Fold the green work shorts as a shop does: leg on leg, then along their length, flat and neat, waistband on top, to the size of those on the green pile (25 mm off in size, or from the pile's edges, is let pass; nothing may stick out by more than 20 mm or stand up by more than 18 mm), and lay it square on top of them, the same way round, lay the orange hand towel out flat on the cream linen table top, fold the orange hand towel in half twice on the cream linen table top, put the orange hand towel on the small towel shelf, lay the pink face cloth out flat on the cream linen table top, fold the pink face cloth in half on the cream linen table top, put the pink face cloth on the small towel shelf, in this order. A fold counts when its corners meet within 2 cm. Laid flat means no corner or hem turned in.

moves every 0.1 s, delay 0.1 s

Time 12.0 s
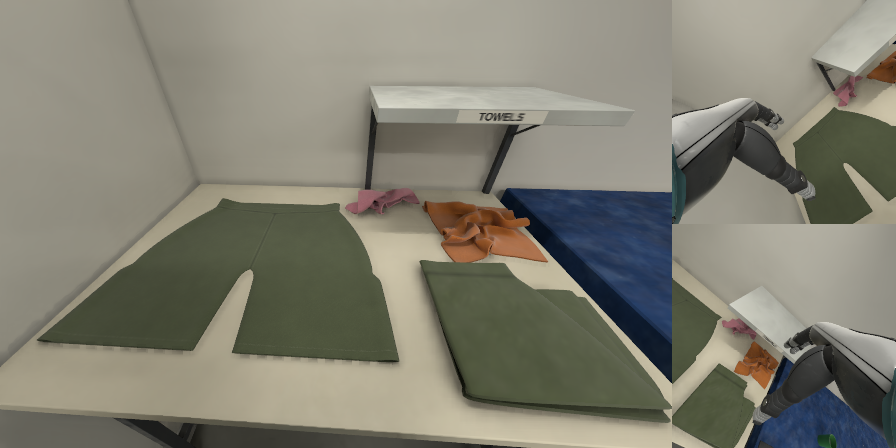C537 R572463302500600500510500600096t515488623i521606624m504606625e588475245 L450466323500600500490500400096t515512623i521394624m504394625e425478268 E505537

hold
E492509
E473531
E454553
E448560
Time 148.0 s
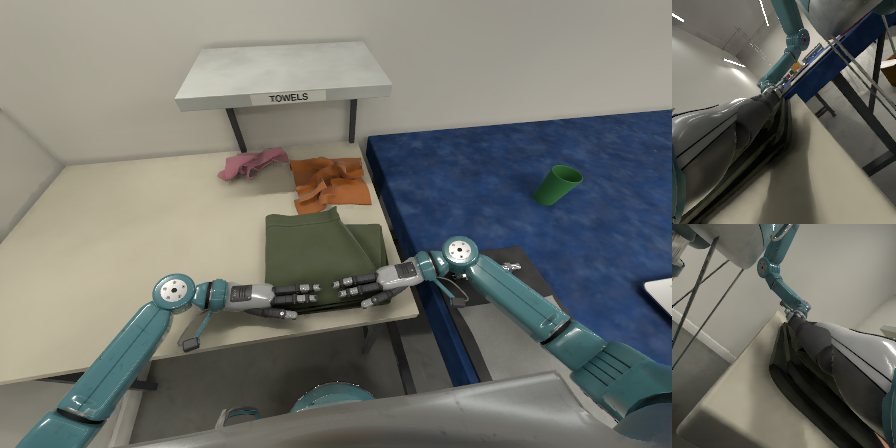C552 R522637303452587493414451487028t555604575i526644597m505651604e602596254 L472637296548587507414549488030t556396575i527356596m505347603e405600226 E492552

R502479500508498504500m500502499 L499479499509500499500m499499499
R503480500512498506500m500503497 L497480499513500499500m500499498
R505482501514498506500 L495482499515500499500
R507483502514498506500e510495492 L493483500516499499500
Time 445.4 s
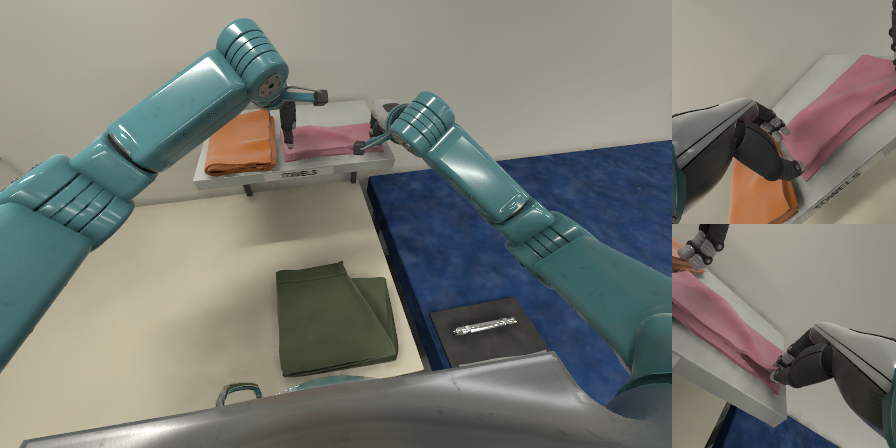C552 R525577373496591541493459591000t515538625i520552626m504552625e585576297 L477571370499599514508514401046t516484624i521423625m504423625e424549296 E492552

R502498492t500484500i501518499m500515501
R503498490t500491500i500509500m500507501
R503497489m500502500
R503497488i500499500
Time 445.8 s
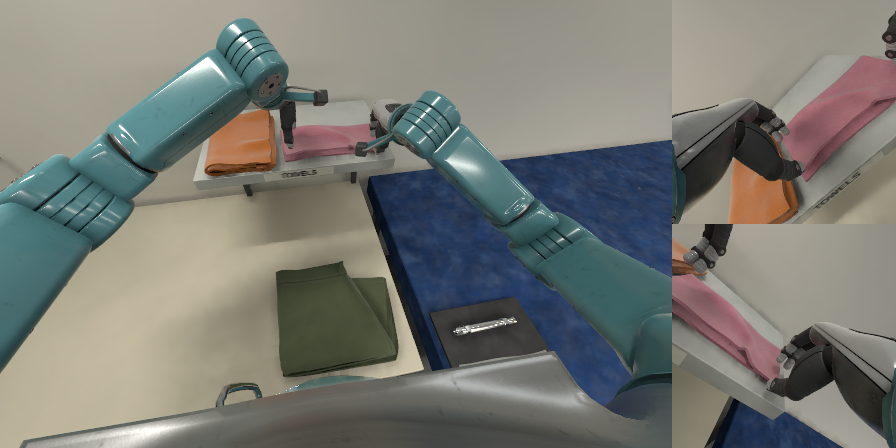C552 R526576370496591541492459591030t515524624i521570625m504570626e587576296 L477571370499599514508514401046t516484624i521423625m504423625e424549296 E492552

R502495488
R502495489
R501497493
hold
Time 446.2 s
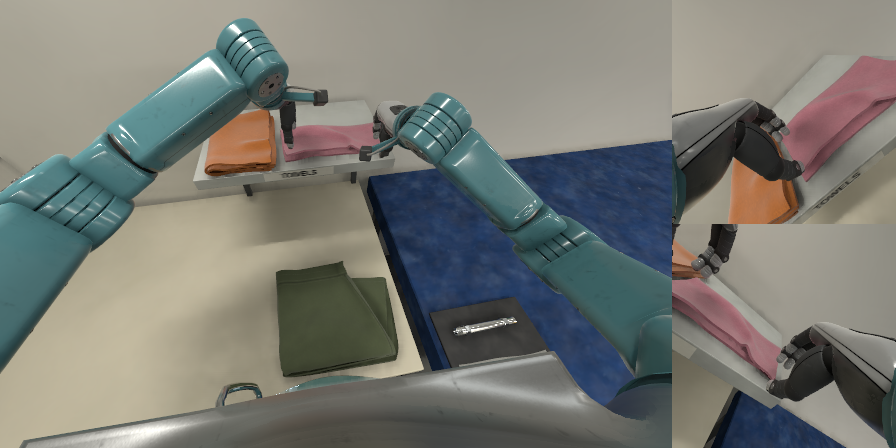C552 R527574365496591541493459591030t515524624i521569625m504569625e588577295 L477571370499599514508514401046t516484624i521423625m504423625e424549296 E492552

R500500500
hold
R500499500t500497500i500503500m500503500 L500499499t500503500i500496500m500497500
R501497498t500492500i500509500m500509500 L500496495502500500500t500507500i500493500m500493500
R501494495501499500500t500487500i500514500m500514500 L499492491504501501500
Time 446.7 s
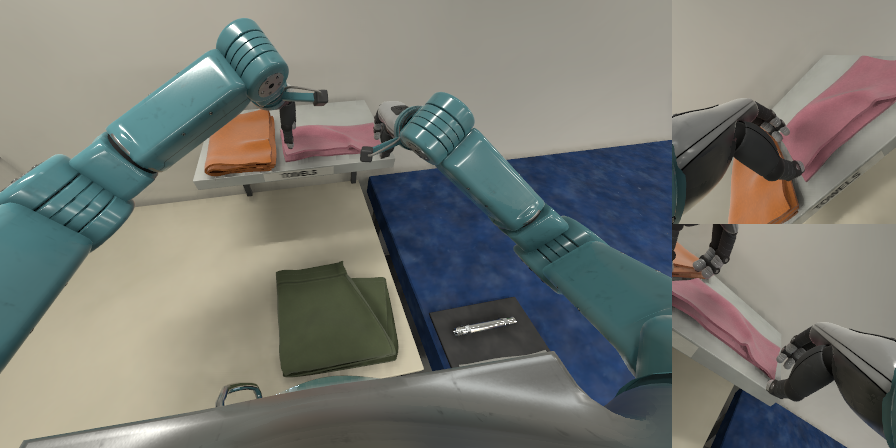C552 R527574364496591541493459591031t515523624i521570625m504570625e588577295 L477570370499599514508514401047t516484624i521422625m504422625e424549296 E492552

R502491492503499500500t500488500i500512500m500512500 L498489485507501501500i500496500e485499496
R504489489504499500500 L496485480508501501500
R504487488504499500500 L494483476509502501500
R504486488504498501500 L491484474510502500500
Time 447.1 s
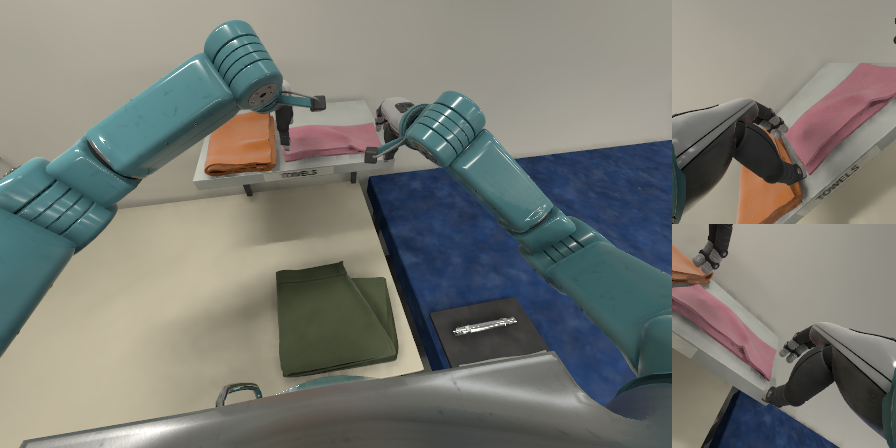C552 R528570361496590544491456589058t515510625i521584625m504584625e590576294 L476566364498597523507523403059t515490624i521416625m504416625e418549294 E492552

R504485489504498501500 L487485473510502500500
R504485490505498500500 L484485474509502501500
R504486492505498500500 L481487476509502501500
R505487493504499501500e509495498 L479488477509502500500
